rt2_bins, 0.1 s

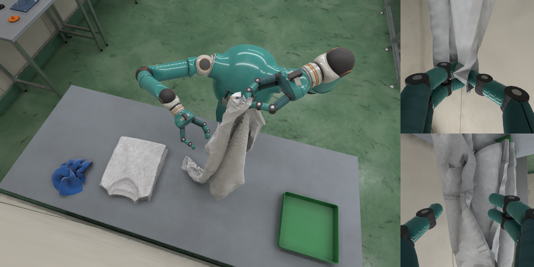R 546 -119 351, 50 78 -39, -84 54 0, 61, tips 0 -42 146, 12 36 147, -12 36 147. L 589 30 740, 55 -78 -30, 82 58 0, 0, tips 0 6 142, 12 -9 145, -12 -9 145. Base. Camera 961 -3 1218, -45 -13 -88, -28 96 1

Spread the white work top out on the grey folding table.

0 132 134 125 128 128 128 159 128 128 128 128 126 128 128 126 128 128 128 128 128 128 128 255 128 128 128 128 128 128 128 128 128 128 128 128
